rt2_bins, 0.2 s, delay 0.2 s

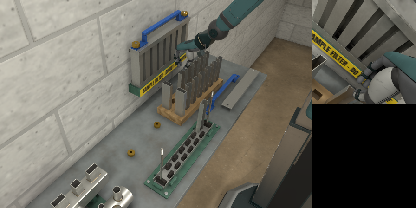R 53 -600 204, 0 -7 -100, -4 -100 7, 14, tips 15 32 124, 22 61 125, 4 61 125. Base. Camera 888 -132 844, -60 -43 -67, -59 81 0

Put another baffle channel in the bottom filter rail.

0 129 126 126 128 128 128 218 128 128 128 128 128 128 128 128 128 128 128 128
